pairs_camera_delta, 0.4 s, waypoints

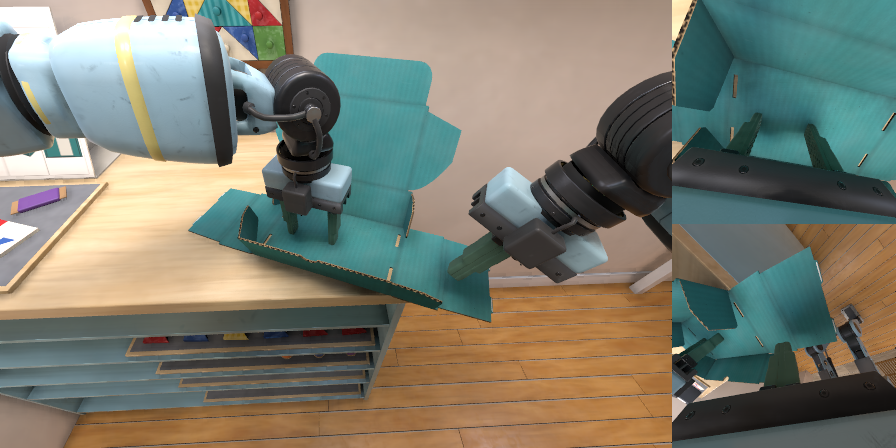R 158 56 333, -42 58 70, 77 63 -6, 0. L -38 11 430, 0 70 72, 94 23 -23, 60. Base. Head -3 46. Camera 1180, 0 -70 -72

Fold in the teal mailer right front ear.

R: position x=-9 y=+37 z=-34 rotation rx=-1.3 ry=+0.8 rz=-6.8 | L: position x=+0 y=+7 z=+9 rotation rx=-0.3 ry=+0.1 rz=+0.0 grip=+1 | base forward=+0 left=+0 turn_left=+0.0
